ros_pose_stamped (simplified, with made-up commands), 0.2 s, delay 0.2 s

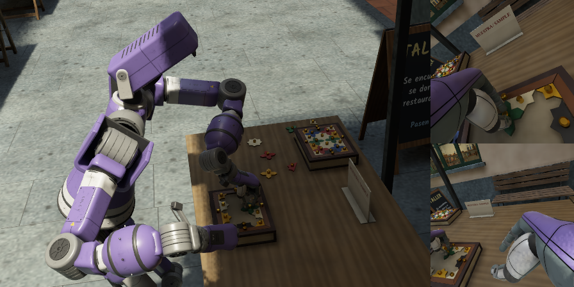R 335 -346 212, -5 71 -70, 100 6 0, 15, tips 15 26 124, 15 68 125, 6 44 74, -10 40 66. L 402 -29 66, 0 0 -100, -93 -38 0, 2, tips 15 -35 125, 16 -59 125, 7 -44 64, -10 -43 56. Base. Camera 438 -1413 1135, -8 85 -51, 100 4 -9
right_pose: {position: {x: 0.3355, y: -0.3463, z: 0.2122}, orientation: {x: -0.631, y: -0.674, z: -0.263, w: 0.280}}
right_gripper: {position: 0.0148}
right_thumb: {thumb_x: 0.0151, thumb_y: 0.0259, thumb_z: 0.1244}
right_index: {index_x: 0.0155, index_y: 0.0677, index_z: 0.1254}
right_middle: {middle_x: 0.0065, middle_y: 0.0437, middle_z: 0.0741}
right_ring: {ring_x: -0.0100, ring_y: 0.0402, ring_z: 0.0657}
left_pose: {position: {x: 0.4022, y: -0.0288, z: 0.0664}, orientation: {x: 0.831, y: -0.557, z: -0.001, w: 0.002}}
left_gripper: {position: 0.0020}
left_thumb: {thumb_x: 0.0149, thumb_y: -0.0349, thumb_z: 0.1247}
left_index: {index_x: 0.0159, index_y: -0.0592, index_z: 0.1255}
left_middle: {middle_x: 0.0068, middle_y: -0.0445, middle_z: 0.0637}
left_ring: {ring_x: -0.0104, ring_y: -0.0425, ring_z: 0.0563}
base: {forward: 0.0000, left: 0.0000, turn_left: 0.000}

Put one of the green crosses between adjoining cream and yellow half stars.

right_pose: {position: {x: 0.3353, y: -0.3464, z: 0.2122}, orientation: {x: -0.631, y: -0.674, z: -0.263, w: 0.280}}
right_gripper: {position: 0.0144}
right_thumb: {thumb_x: 0.0148, thumb_y: 0.0258, thumb_z: 0.1244}
right_index: {index_x: 0.0153, index_y: 0.0681, index_z: 0.1253}
right_middle: {middle_x: 0.0064, middle_y: 0.0438, middle_z: 0.0743}
right_ring: {ring_x: -0.0099, ring_y: 0.0403, ring_z: 0.0654}
left_pose: {position: {x: 0.4024, y: -0.0288, z: 0.0664}, orientation: {x: 0.831, y: -0.557, z: 0.000, w: 0.002}}
left_gripper: {position: 0.0074}
left_thumb: {thumb_x: 0.0149, thumb_y: -0.0318, thumb_z: 0.1247}
left_index: {index_x: 0.0154, index_y: -0.0621, index_z: 0.1254}
left_middle: {middle_x: 0.0067, middle_y: -0.0445, middle_z: 0.0646}
left_ring: {ring_x: -0.0104, ring_y: -0.0420, ring_z: 0.0572}
base: {forward: -0.0001, left: 0.0000, turn_left: 0.000}
